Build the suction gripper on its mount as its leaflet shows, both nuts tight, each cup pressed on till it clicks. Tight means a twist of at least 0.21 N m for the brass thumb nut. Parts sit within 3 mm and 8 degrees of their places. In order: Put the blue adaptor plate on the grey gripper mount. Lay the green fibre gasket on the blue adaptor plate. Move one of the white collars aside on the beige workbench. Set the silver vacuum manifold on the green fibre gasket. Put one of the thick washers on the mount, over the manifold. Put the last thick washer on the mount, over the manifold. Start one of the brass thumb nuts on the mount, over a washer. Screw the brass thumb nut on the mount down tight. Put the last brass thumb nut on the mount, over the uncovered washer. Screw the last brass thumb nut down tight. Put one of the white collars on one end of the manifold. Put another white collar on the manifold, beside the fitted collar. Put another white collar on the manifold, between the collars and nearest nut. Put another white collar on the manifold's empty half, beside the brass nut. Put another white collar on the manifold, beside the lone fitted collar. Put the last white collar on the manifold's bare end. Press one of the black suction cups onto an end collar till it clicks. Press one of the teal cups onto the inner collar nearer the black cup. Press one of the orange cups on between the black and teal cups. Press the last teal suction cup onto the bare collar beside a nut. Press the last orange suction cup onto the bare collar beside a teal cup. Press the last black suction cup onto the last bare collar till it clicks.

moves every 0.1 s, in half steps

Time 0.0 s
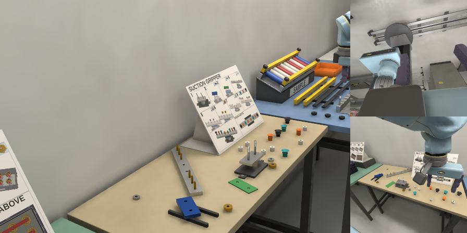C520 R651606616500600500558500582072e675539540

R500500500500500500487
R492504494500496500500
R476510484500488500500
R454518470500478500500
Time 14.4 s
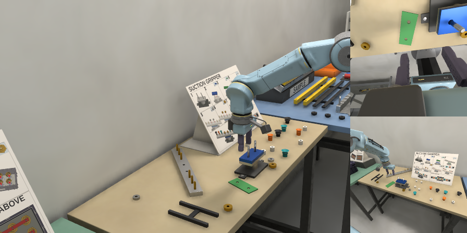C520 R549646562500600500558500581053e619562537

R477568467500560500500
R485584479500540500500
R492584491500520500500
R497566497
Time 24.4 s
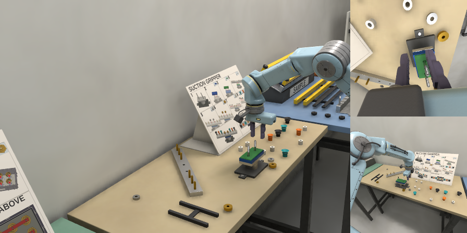C520 R570656612500600499581500442028e616571554

R539550562
R530544545
R518540524503498500500
R508530509
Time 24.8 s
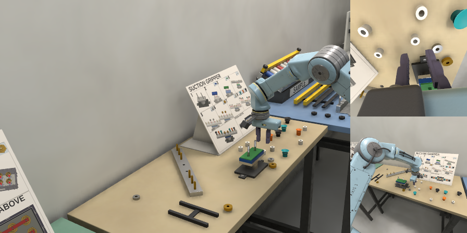C520 R577666623500600500582500442028e615577562

R501514502500500500500
hold
hold
hold
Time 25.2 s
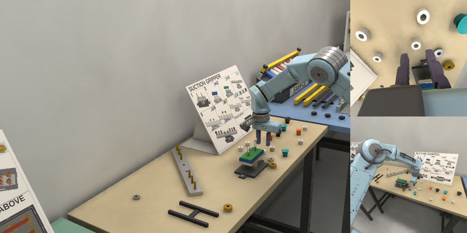C520 R577668623500600500582500442028e615577562

R502514499
R503528500
R503532500
R501530502
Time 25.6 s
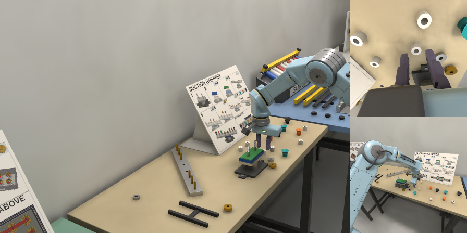C520 R577671623500600500582500442028e614579563

R502528499
R502524499500500500492
R503514497
R504504499
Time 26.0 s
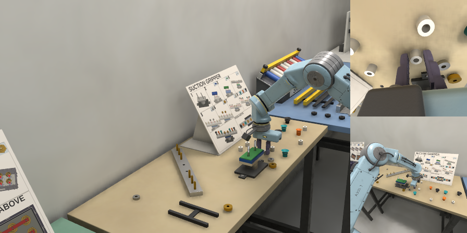C520 R578677623500600500582500442024e613581564

hold
R502500499
R499500498500500500480
hold
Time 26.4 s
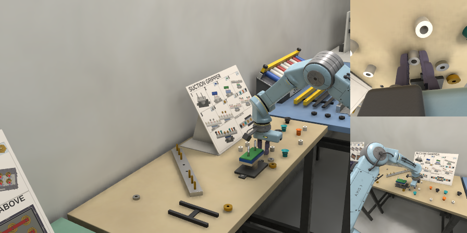C520 R578677623500600500582500442017e613581564

R500500500
hold
hold
hold
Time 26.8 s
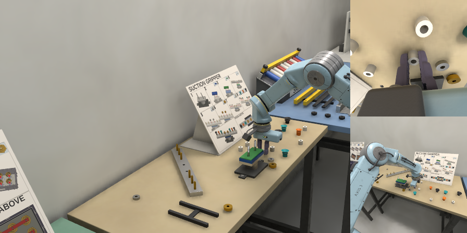C520 R578677623500600500582500442016e613581564

R494488500
R482476497
R453480490
R426490484
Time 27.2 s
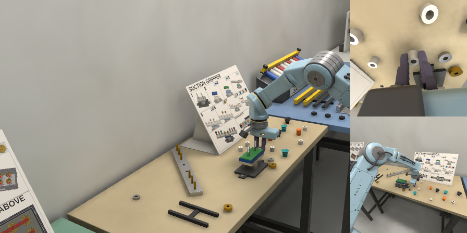C520 R575674622500600500582500442016e612581563

R414496481
R415494483
R436502489
R458512493
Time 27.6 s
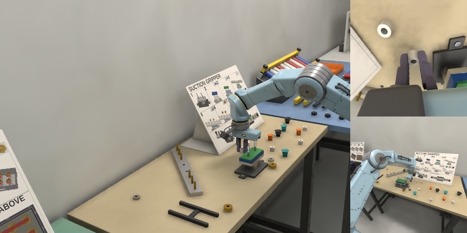C520 R557673618500600500582500442016e605590561

R483514499
R494514500
R500516500
R501516502
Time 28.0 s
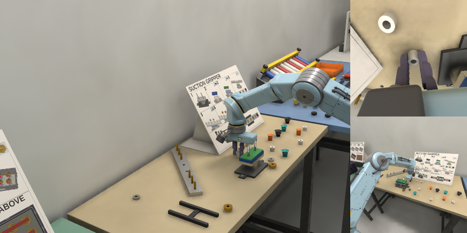C520 R553676618500600500582500442016e603593562

hold
hold
hold
R500500500500500500515
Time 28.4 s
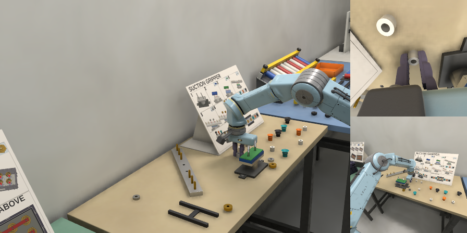C520 R553677618500600500582500442016e603594562

R500500500500500500508
hold
hold
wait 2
R498494501
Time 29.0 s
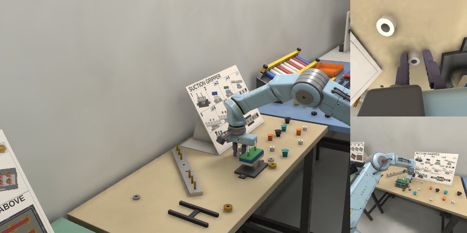C520 R553677618500600500582500442024e603594562

R496482501
R497466500
R502448499
R503436497
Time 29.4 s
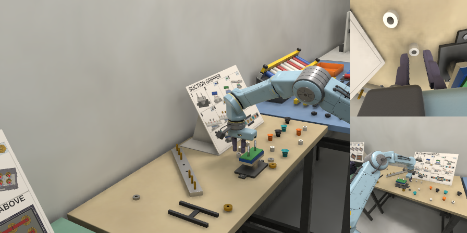C520 R553672618500600500582500442024e604591561

R503444497
R502462499
R500480500
hold
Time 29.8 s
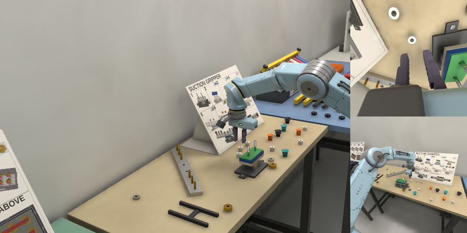C520 R554661618500600500581500442024e606587560

hold
B500501500
B500509500
B500523500
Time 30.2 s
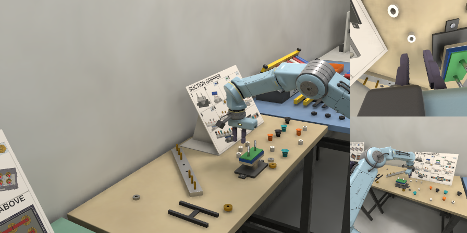C520 R552661616500600500581500442024e606587559

B500534500
B500535500
B500525500
hold
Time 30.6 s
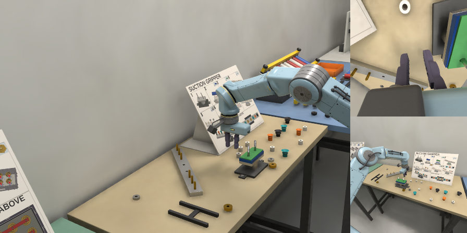C520 R544661605500600500582500442024e598587548

hold
hold
hold
hold
hold
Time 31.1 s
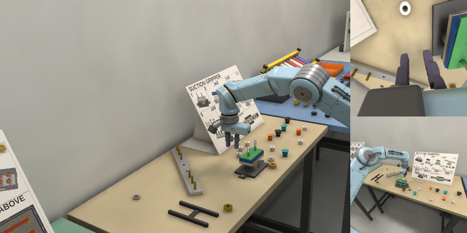C520 R545661606500600500582500442024e598587548

R496500498500486500530
R489502496498472501500
R485504494496454501500
R481504493496440501500
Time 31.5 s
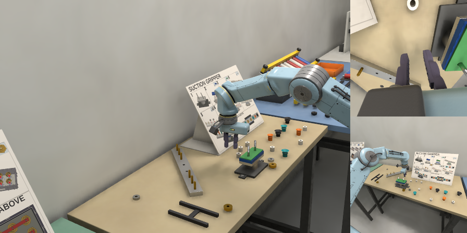C520 R543661605500600498592500460024e598588550

R478504492496432501500
R475502489494424500500
R477504491496422498500
R475506489496422498500
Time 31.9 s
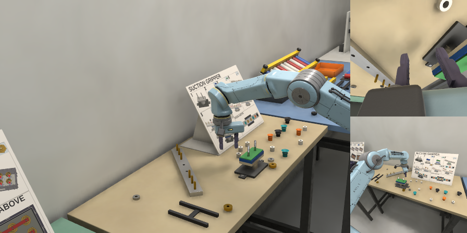C520 R538662603502600495599499515051e598592554

R477506488495424497500
R478508490495424497500
R477508491497422497500
R477506491497422497500
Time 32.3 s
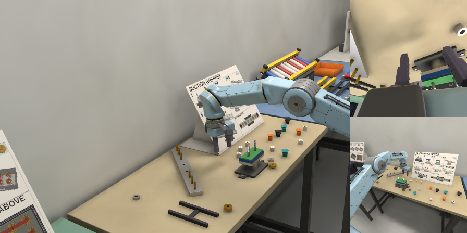C520 R533664601507600495574498567054e595601556

R477506491498424494500
R478504492498424494500
R477506491499424496500
R478506492499424496500
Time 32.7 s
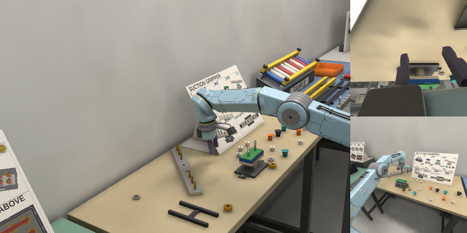C520 R528665599513599499525497597054e591611556

R475504492500422494500
R474506493502422496500
R474506493502422496500e484554487
R476506494502424496500e488534486
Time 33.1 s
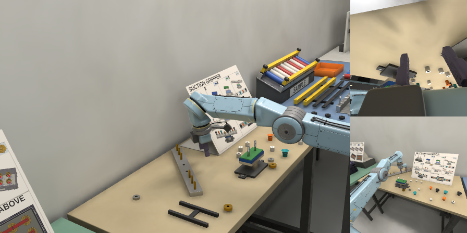C520 R523665597515599509467497594054e587623554

R475510495505424496500e491492484
R474504493505424496500e498466478
R474500493504424499500e497452481
R472504495504424499500e504454483
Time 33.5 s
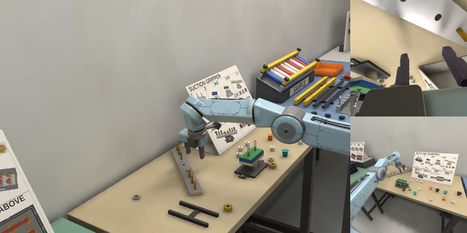C520 R518667596511598518425496566054e586618550

R474506493504424499500
R469504492506424500500
R474504491506430500500
R475504492504436502500
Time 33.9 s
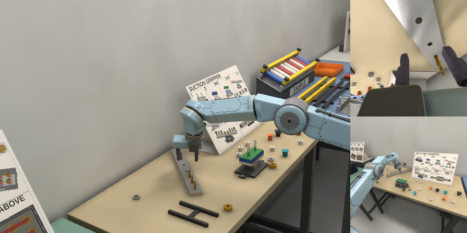C520 R512668594499597524401496513054e587611548

R482502494503452503500
R487500497501468502500
R494498500500484500500
hold
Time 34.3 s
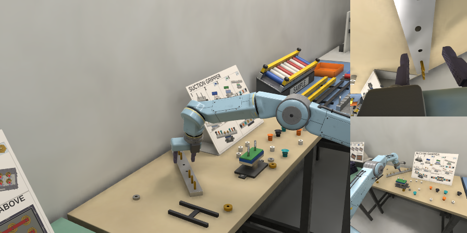C520 R508668593490597524402495480054e588609549

hold
R502514499
R503526497
R503530497
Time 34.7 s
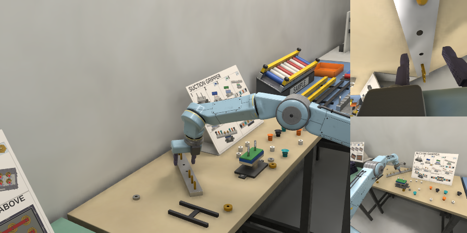C520 R508671593490597524402495480054e588609549

R502526499
R500526500
R502524499501500502492
R499514498
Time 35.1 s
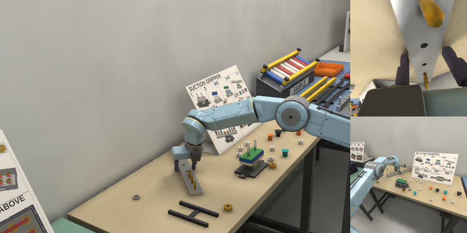C520 R509677593490596524402495480054e588610550

R493502498
hold
hold
hold
R500500500500500500460
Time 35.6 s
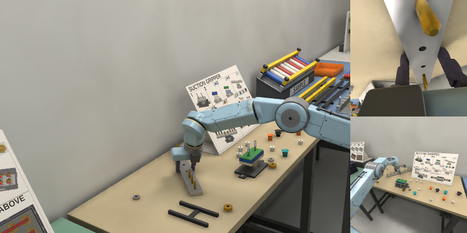C520 R508677592489596525402494480046e587611549

R500500500500500500460
R500500500500500500460
R500500500500500500490
R500500500500500500490
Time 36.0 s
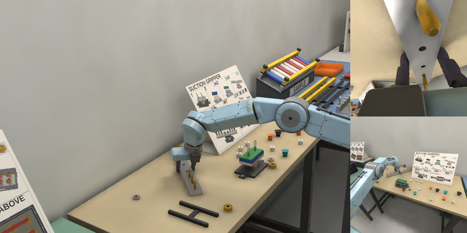C520 R508677592489596525402494480044e587611549

R500500500500500500490
hold
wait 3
R505486496
R511472491500502500500
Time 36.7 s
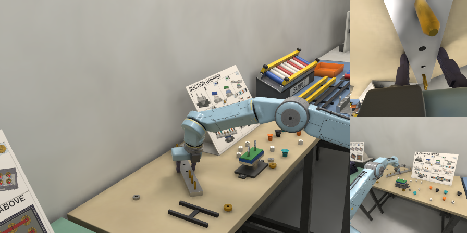C520 R508677592490596525402495480044e587610549

R520454480500506500500
R533444467500510500500
R543438458501512502500
R550434453500516503500
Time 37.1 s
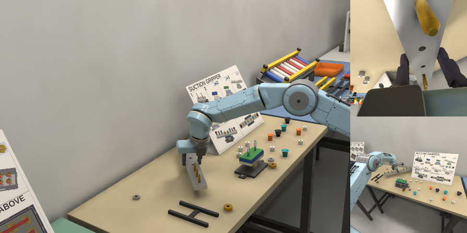C520 R515666586492596526401495487044e593593545

R554436455498516501500
R556438458500518500500
R563436460500520500500
R568440466500524500500
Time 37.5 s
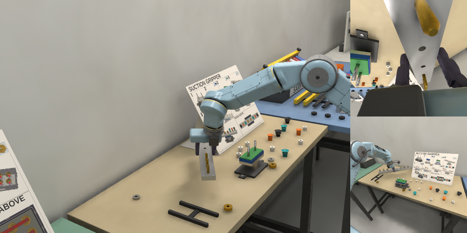C520 R528653576495596526400495501044e602574538

R572450484500528500500
R578458500500532500500
R584468516500534500500
R584480529501534502500
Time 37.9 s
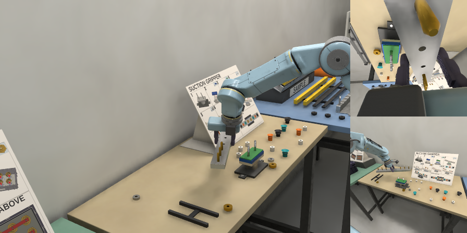C520 R545644575501596527403495525044e613562533

R582490538500534500500
R577494542500534500500
R572494542500532500500
R560496534501528502500
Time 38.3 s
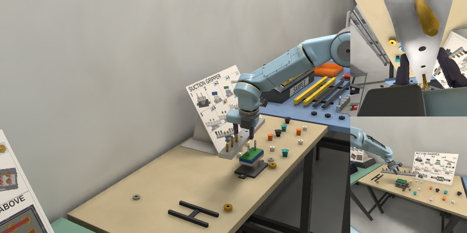C520 R562643584508596525413495548044e621557535

R543504524501520502500
R526512515500510500500
R509508505
hold
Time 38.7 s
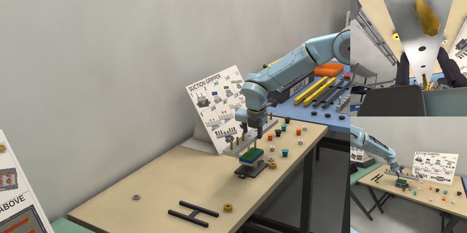C520 R568645588510596524418495556044e623556536

hold
R500498500
R500502500
R499506498503502500500
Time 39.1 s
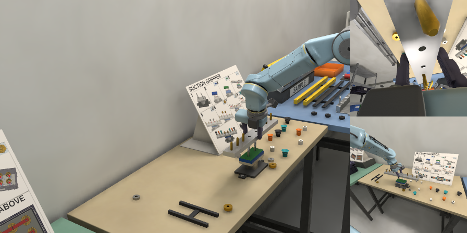C520 R568646588510596525418494557044e622556536

R497508497
R499508498
R500508500
R499506498
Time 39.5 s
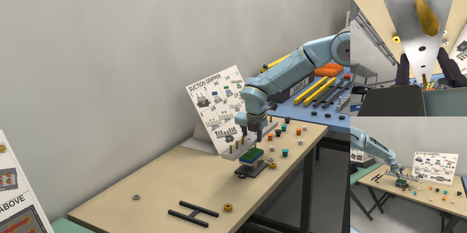C520 R568648588511596525418494557044e621557536

R499506498
R500508500
R500508500
R500506500
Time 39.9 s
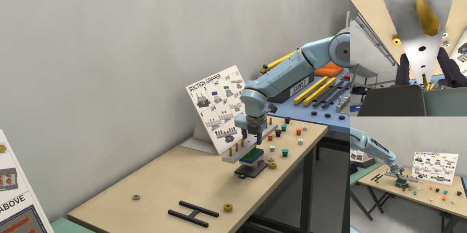C520 R568651587511596525418494557044e620558536

R500506500
R500506500
R500506500
R502508499
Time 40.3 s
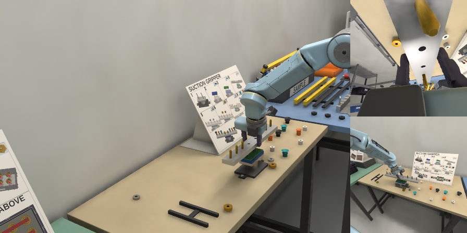C520 R568653587511596525418494557044e619559537

R500508500
R499506498
R499506498
R502506499
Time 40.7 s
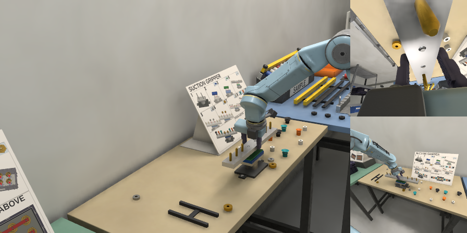C520 R568655587511596525418494557044e618560537

hold
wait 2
R500498500
R498500501
R498504501
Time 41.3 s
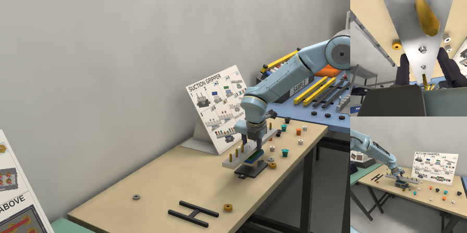C520 R568656587511596525418494557044e618560538

R498506501
R500508500
R500506500
R499506498
